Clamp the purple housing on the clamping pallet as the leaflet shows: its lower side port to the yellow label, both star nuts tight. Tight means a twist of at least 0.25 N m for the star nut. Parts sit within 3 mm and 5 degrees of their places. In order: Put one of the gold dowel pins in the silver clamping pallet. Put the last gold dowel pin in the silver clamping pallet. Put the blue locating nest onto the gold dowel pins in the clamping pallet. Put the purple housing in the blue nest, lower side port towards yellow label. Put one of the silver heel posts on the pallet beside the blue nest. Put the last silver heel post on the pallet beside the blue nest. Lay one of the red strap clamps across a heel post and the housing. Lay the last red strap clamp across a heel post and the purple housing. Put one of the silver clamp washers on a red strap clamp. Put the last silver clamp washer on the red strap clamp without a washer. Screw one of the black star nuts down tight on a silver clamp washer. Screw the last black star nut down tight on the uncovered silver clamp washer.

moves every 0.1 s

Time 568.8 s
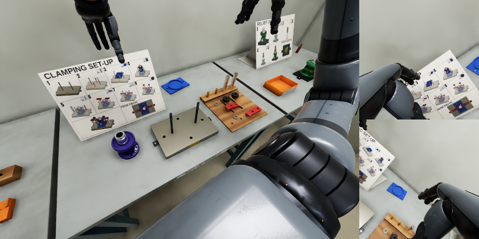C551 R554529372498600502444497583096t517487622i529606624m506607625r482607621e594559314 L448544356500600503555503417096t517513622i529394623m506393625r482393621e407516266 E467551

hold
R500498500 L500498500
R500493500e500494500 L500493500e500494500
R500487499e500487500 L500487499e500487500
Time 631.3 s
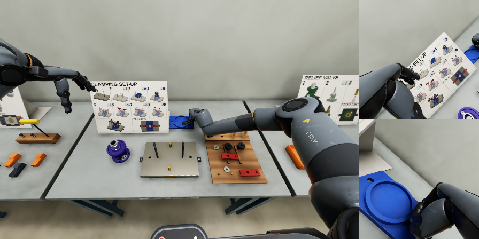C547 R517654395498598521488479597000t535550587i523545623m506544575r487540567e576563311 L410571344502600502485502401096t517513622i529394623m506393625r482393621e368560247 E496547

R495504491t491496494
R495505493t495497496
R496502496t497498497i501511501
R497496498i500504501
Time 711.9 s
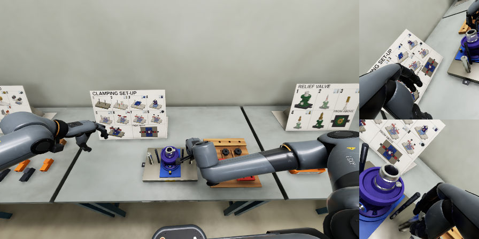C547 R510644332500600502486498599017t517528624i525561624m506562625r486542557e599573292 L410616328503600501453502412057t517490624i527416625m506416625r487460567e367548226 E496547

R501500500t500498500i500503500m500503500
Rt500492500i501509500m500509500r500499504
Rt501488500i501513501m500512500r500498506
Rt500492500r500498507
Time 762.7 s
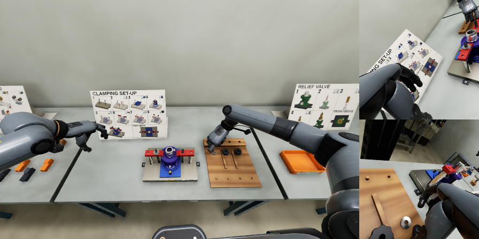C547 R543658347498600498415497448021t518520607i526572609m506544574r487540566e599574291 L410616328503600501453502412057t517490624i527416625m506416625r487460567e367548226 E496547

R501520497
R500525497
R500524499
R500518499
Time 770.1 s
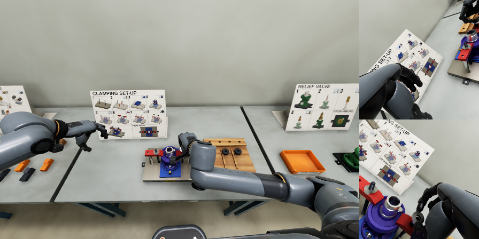C547 R501631332487598514486484598010t517527608i525563609m506544567r487542559e595600273 L410616328503600501453502412057t517490624i527416625m506416625r487460567e367548226 E496547

R500502502495500499500
R500502501492500499500t501503498m500500501r500500501
R499503501491500499500
R499503501491500499500
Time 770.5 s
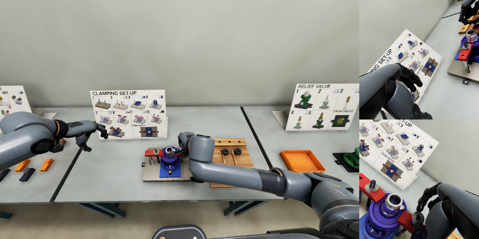C547 R501633332489599503486496599010t517527608i525563609m506544567r487542560e594599275 L410616328503600501453502412057t517490624i527416625m506416625r487460567e367548226 E496547

R500503500494500499500
R500503500497500499500t501504498i499495498m500500499r500500499
Rt501502499i500496498
R499500500499500500500
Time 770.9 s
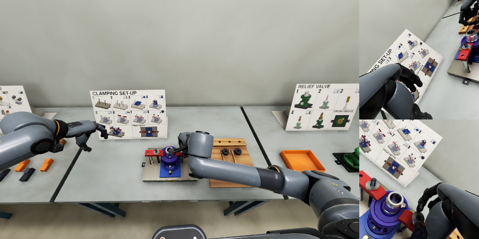C547 R501634332490599498486501599009t517527608i525563609m506544567r487542559e593599277 L410616328503600501453502412057t517490624i527416625m506416625r487460567e367548226 E496547

Rm500500501
Rt501503499r500500501
R500500499
R500504499
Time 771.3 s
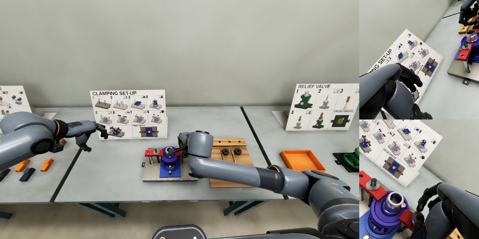C547 R501634332490599498486501599009t517527608i525563609m506544568r487542560e593599277 L410616328503600501453502412057t517490624i527416625m506416625r487460567e367548226 E496547

R500507500
R500508500
R500507500
R500505500
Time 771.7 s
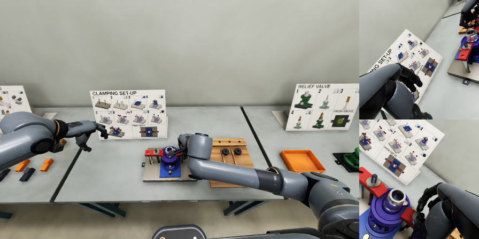C547 R501637332490599497486501599010t517527608i525563609m506544568r487542560e593600276 L410616328503600501453502412057t517490624i527416625m506416625r487460567e367548226 E496547

hold
R500501500
hold
hold
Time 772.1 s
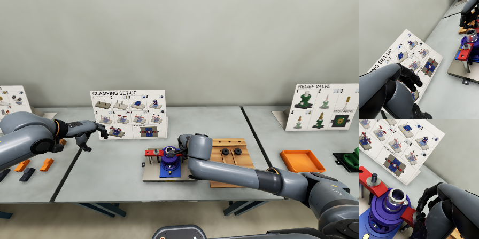C547 R501638332490599498486501599010t517527608i525563609m506544568r487542560e593600276 L410616328503600501453502412057t517490624i527416625m506416625r487460567e367548226 E496547

Rt501502499i500497499
Rt500501500i500499500
Rt500499500i500501500
hold
Rt500498500i500503500
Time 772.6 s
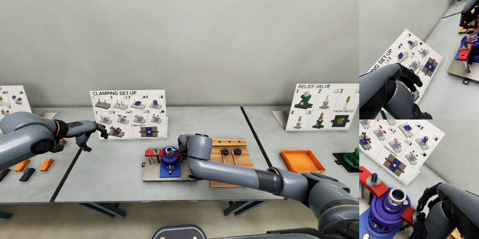C547 R501638332490599497486501599011t517526608i525564609m506544568r487542560e593600276 L410616328503600501453502412057t517490624i527416625m506416625r487460567e367548226 E496547

Rt500494500i501507500m500500503r500499502
Rt500494500i501508500m500500505r500499504
Rm500500505r500499505
Rm500500504
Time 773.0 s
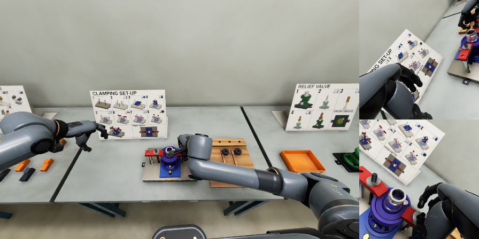C547 R501638332490599497486501599021t517520608i526572609m506544573r487541565e593600276 L410616328503600501453502412057t517490624i527416625m506416625r487460567e367548226 E496547

Rr500500502
Rr500500501
Rm500500501r500500501
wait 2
R500494500
R500487500
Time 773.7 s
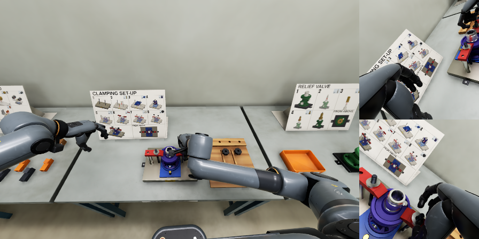C547 R501636332490599498486501599021t517520608i526572609m506544575r487541566e593600276 L410616328503600501453502412057t517490624i527416625m506416625r487460567e367548226 E496547

R501485500
R501488500
R500493500
hold
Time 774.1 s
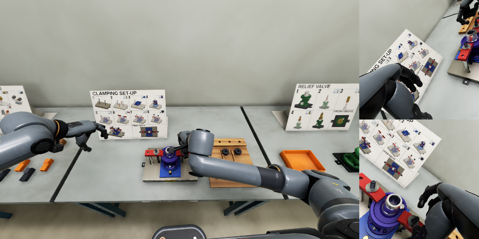C547 R501632332490599498486501599021t517520608i526572609m506544575r487541566e593599277 L410616328503600501453502412057t517490624i527416625m506416625r487460567e367548226 E496547

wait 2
Rt500500501i500501502m500500501
Rt500495507i500508509m500501511
Rt499484514i502521515m500515534
Rt500472513i502527512m500537546
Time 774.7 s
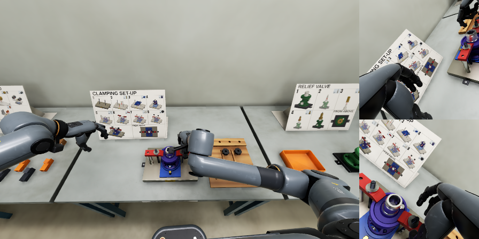C547 R501632332490599497486501599042t517510619i527588623m506549599r487541566e593599277 L410616328503600501453502412057t517490624i527416625m506416625r487460567e367548226 E496547

Rt500474507i502521505m500557536
R500499500m500543517
Rt500493498i501505498m500528501
Rm500512499
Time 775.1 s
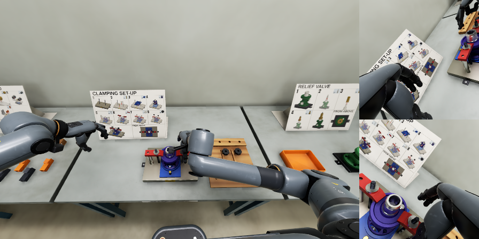C547 R501632332490599497486501599096t517489622i529603624m506602625r487541566e593599277 L410616328503600501453502412057t517490624i527416625m506416625r487460567e367548226 E496547

Rm500507499
hold
hold
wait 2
R509498503500499500500t500510502i500499500m500498500e510492499
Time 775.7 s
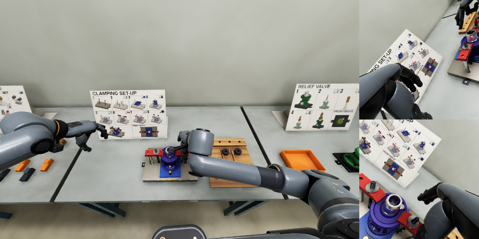C547 R501632332490599497486501599096t517488622i529602625m506607625r487541566e593599277 L410616328503600501453502412057t517490624i527416625m506416625r487460567e367548226 E496547

R520496508500497500500t500515502i499494500m500492500
R530496515501495499500t500518502i499490500m500488500
R536496522501493499500t500514501m500488500
R541498528501489499500t500510500i499492499m500488500
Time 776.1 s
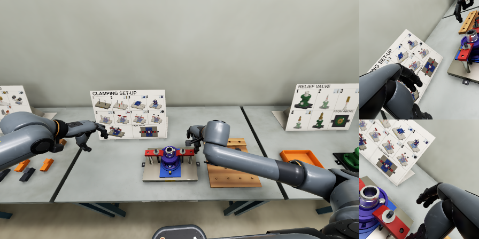C547 R515630340491600498477500597069t517507624i528591625m506594625r487541566e602591274 L410616328503600501453502412057t517490624i527416625m506416625r487460567e367548226 E496547

R543500530501484498500i499491500m500488500
R545502528502480498500t500505500i500501500m500499500
R546503523502478498500t500508500i500501500m500500499r500500499
R550507513502477498500t500501500i500497500m500496500r500500501
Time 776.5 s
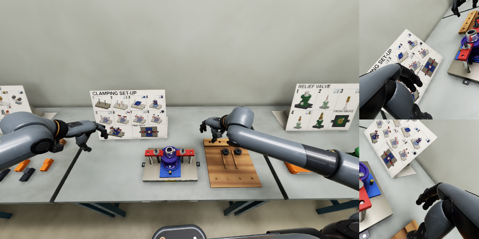C547 R535631351495600498448500585057t517515624i527588625m506588624r487541566e613575269 L410616328503600501453502412057t517490624i527416625m506416625r487460567e367548226 E496547

R552511503503478498500t500498500i500497500m500495500
R550517495503481499500i500497500m500495501r500500501e514465483
R545524491502485499500t500499500i500501500m500500499e509473487
R533530491502489499500t500504500i500499500m500499500r500500499
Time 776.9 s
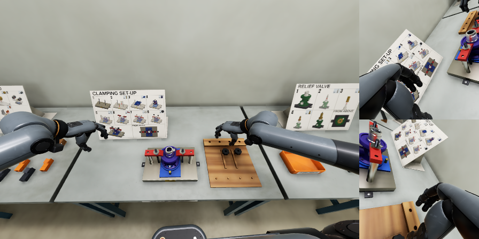C547 R555640349498600501427497568055t517512624i527585625m506583624r487541567e619561263 L409616328503600501453502412057t517490624i527416625m506416625r487460567e367548227 E496547

R522533493501492500500t500499500m500499500
R513530495500495500500t500501500i500500499
R506522498500497499500t500498500i500498500
R502512499500498499500i500498500
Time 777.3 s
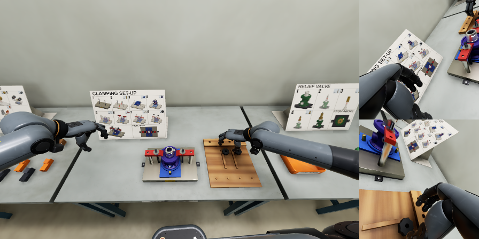C547 R560651347498600501422497563054t517513624i527584625m506582625r487541566e619563262 L410616328503600501453502412057t517490624i527416625m506416625r487460567e367548226 E496547

hold
hold
hold
hold
R501508500
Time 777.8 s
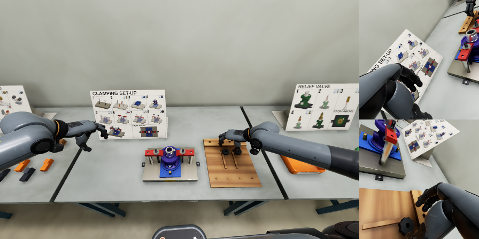C547 R560652347498600502422497563053t517512624i527582625m506582625r487541566e619564262 L410616328503600501453502412057t517490624i527416625m506416625r487460567e367548226 E496547

R502516500
R502522499
R502523499
R501519499
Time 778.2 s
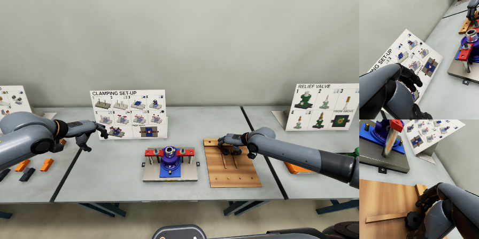C547 R560661347498600501422497563053t517512624i527582625m506582625r487541566e618569263 L410616328503600501453502412057t517490624i527416625m506416625r487460567e367548226 E496547

R500513500
R500507500 L500500500
R500502500
hold
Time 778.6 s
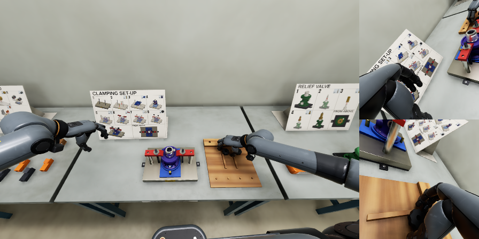C547 R560664347498600501422497563053t517512624i527582625m506582625r487541566e617572263 L410616328503600501453502412057t517490624i527416625m506416625r487460567e367548226 E496547

hold
Rt500502500i500497500m500497500
Rt500504500i500495500m500495500
Rm500495500
Rt500504500i500495500m500495500
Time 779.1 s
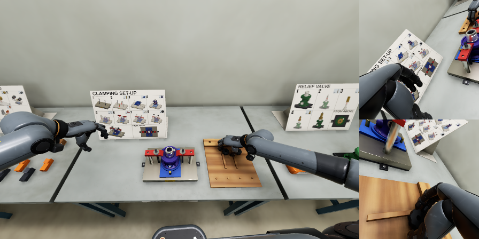C547 R560664347498600502422497563045t517515624i526578625m506577625r487541566e617572263 L410616328503600501453502412057t517490624i527416625m506416625r487460567e367548227 E496547

Rt500504500i499495500m500495500
Rt500504500i499494500m500495500
Rt500504500i499494500m500495500
Rt500505500i499494500m500495500
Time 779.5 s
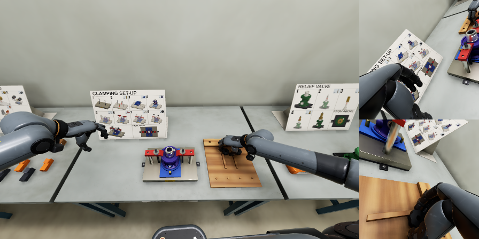C547 R560664347498600502422497563035t517520624i526572625m506572625r487541566e617572263 L410616328503600501453502412057t517490624i527416625m506416625r487460567e367548227 E496547

Rt500505500i499494500m500499500
Rt500505500i500499500
Rt501508498i500494498m500495498
Rt502516496i499490497m500491497r500500497
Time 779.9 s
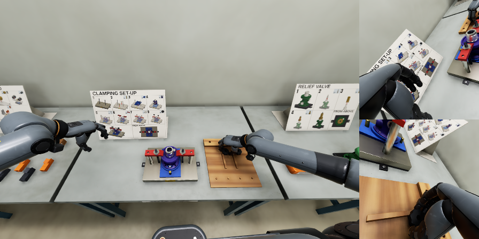C547 R560664347498600502422497563031t517523624i526571625m506571625r487541566e617572263 L410616328503600501453502412057t517490624i527416625m506416625r487460567e367548227 E496547

Rt502516496i499488497m500490497
R501500499t502517496i499487497m500490497r500500497
Rt502519495i499486497m500490497r500500497
R501496499t502521494i499484496m500489496
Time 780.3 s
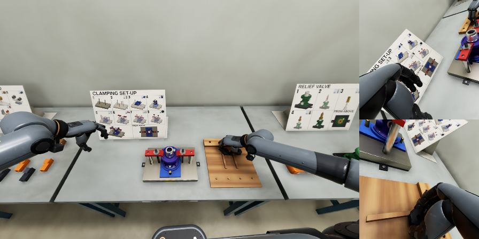C547 R560664347498600502422497563029t517525623i526571625m506569624r487541562e617572263 L410616328503600501453502412057t517490624i527416625m506416625r487460567e367548226 E496547

R501492499r500500497
R501487499r500500497
R499483499i499486496m500491497
R499480500r500501497
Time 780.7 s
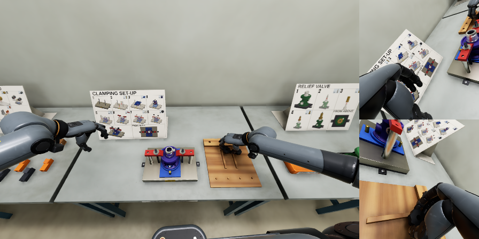C547 R560658346498600502422497563028t517524623i526570625m506568624r487541559e618568263 L410616328503600501453502412057t517490624i527416625m506416625r487460567e367548227 E496547

R498480501
R499487500
Rr500501499
hold
hold
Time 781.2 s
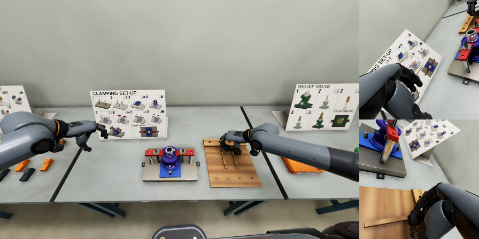C547 R560653346498600502422497563028t516524623i526570625m506568624r486542556e619565262 L410616328503600501453502412057t517490624i527416625m506416625r487460567e367548227 E496547

R498491501500497500500
R495480501500494500500
R488471499499489500500
R480467496498484500500
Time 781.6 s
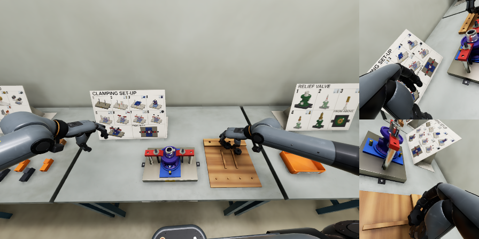C547 R557646346498600501417498555028t516524623i526570625m506568624r486542556e619561263 L410616328503600501453502412057t517490624i527416625m506416625r487460567e367548227 E496547

R470467495498479499500
R463470494498474499500
R463476494498471499500
R465481494498469499500
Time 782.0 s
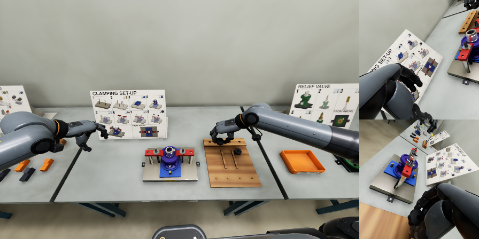C547 R543633343500600498402500521028t516524623i526570625m506568624r486542556e616562271 L410616328503600501453502412057t517490624i527416625m506416625r487460567e367548227 E496547

R469485495498469498500e482512531
R472487495498469498500e480511531
R473490495498470498500e477509532
R473491495499470498500
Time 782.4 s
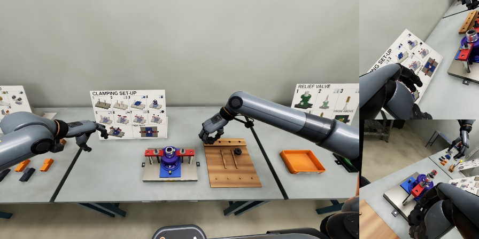C547 R529627340504600496404503474028t516524623i526570625m506568624r486542556e608567284 L410616328503600501453502412057t517490624i527416625m506416625r487460567e367548227 E496547

R474492495499470498500
R475492495499470498500
R475492495500470498500
R476492495500470497500
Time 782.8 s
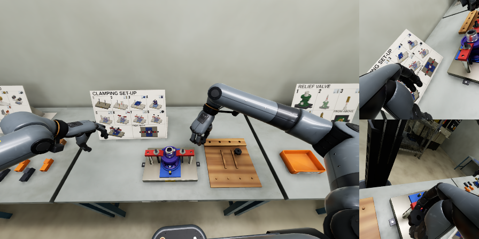C547 R518624337508600499426505433028t516524623i526570625m506568624r486542556e596570297 L410616328503600501453502412057t517490624i527416625m506416625r487460567e367548226 E496547

R476493495501470497500
R475494495501470498500
R475495495501470498500
R474496494501470498500
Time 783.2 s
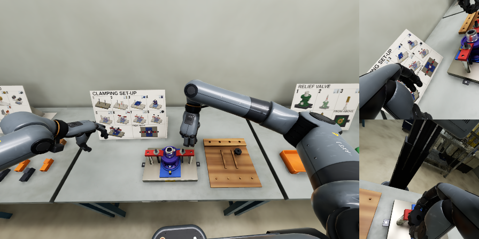C547 R508621335511599504465508407028t516524623i526570625m506568624r486542556e581570306 L410616328503600501453502412057t517490624i527416625m506416625r487460567e367548226 E496547

R472496493501470498500e465487518
R470495493502470499500e465473519
R467495492502470499500e463472516
R463495490502470499500e457475513
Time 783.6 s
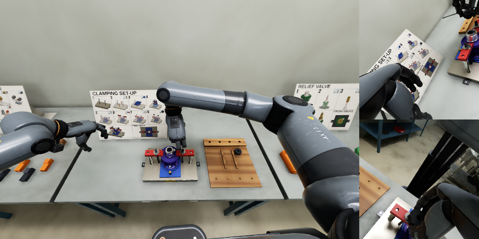C547 R495620331509599511511510401028t516524623i526570625m506568624r486542556e565561314 L410616328503600501453502412057t517490624i527416625m506416625r487460567e367548226 E496547

R458496490502471499500e452476509
R454498491502473499500e448480504
R456502491502478500500e451491500 Le499503498
R462507491501484501500e461501496
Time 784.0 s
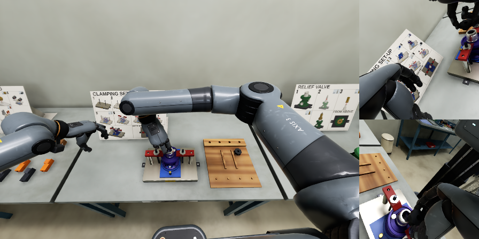C547 R477620328505598517549512414028t516524623i526570625m506568624r486542556e543554317 L410617328503600501453502412057t517490624i527416625m506416625r487460567e367548227 E496547

R475510494501490501500
R486511497501493500500
R495508499
R499502499
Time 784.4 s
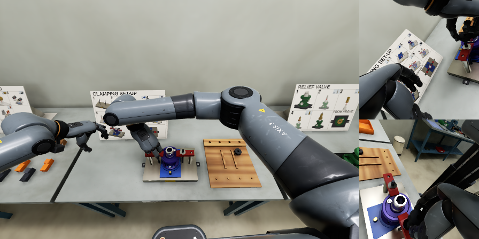C547 R469624326503598518559513420028t516524623i526570625m506568624r486542556e533557315 L410617328503600501453502412057t517490624i527416625m506416625r487460567e367549227 E496547

hold
hold
R499503499501500502500
R499507498
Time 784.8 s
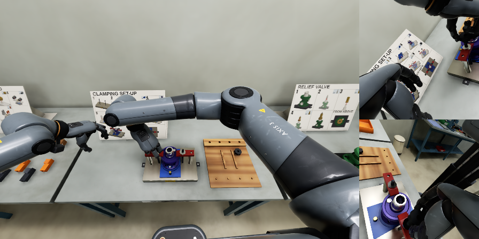C547 R469625326502598519559514420028t516524623i526570625m506568624r486542556e534557315 L410617328503600501453502412057t517490624i527416625m506416625r487460567e367549227 E496547

R500506499
R500504500
R500502501
R500501502
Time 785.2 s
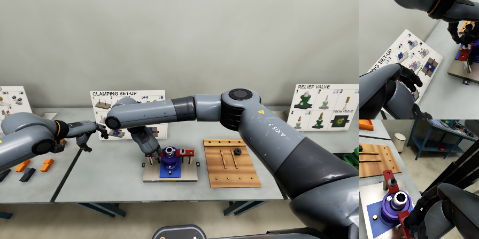C547 R469627326501598519559515420028t516524623i526570625m506568624r486542556e534558315 L410617328503600501453502412057t517490624i527416625m506416625r487460567e367549226 E496547

R500501503
R500501503
R500501504499499501500
R500501505498500501500
